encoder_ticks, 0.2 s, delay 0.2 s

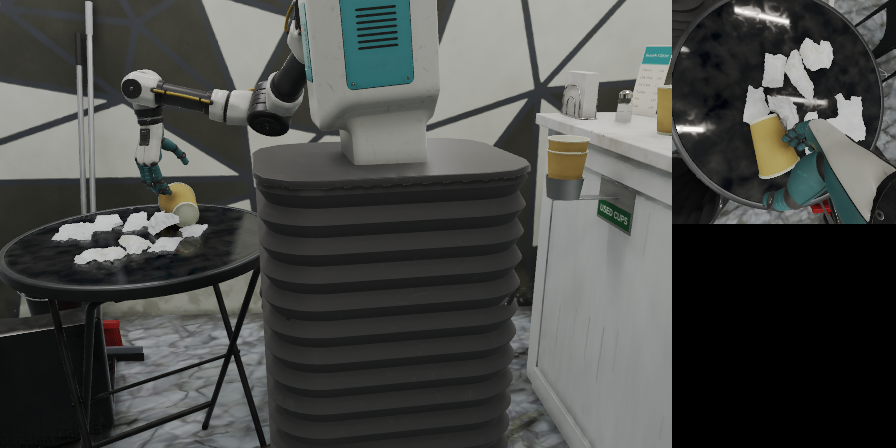R joints 24 51 81 50 -107 -59, 365 -579 814, -44 -45 -78, 45 64 -62, 80, tips 15 -1 124, 21 94 126, 4 95 125, -12 95 122, -27 96 107. Torso joints 283. Base. Camera 176 904 1119, -13 -95 -29, -99 14 -1
2316,2634,2969,2616,827,1382,80,15,-1,124,21,94,126,4,95,125,-12,95,122,-27,96,107,283,0,0,2048

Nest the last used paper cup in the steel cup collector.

2307,2570,3021,2569,806,1428,80,15,-1,124,21,94,126,4,95,125,-13,95,122,-28,96,106,283,0,0,2048
